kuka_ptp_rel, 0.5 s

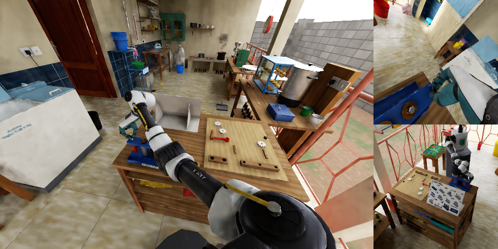R joints 62 3 59 38 -101 -56, 649 -157 957, 0 2 -100, 39 92 2, 8, tips 15 34 124, 23 55 125, 6 59 125, -10 44 56, -22 42 50. Torso joints 320. Base. Head -40 36. Camera 87 -60 1432, 59 -52 -62, -64 -76 4

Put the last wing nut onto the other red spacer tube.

PTP_REL {A1 -0.19, A2 -0.09, A3 -1.47, A4 -0.23, A5 1.30, A6 -0.97}
GRIP(0.0)
SET_thumb({thumb_x 1.5, thumb_y 0.7, thumb_z -0.1})
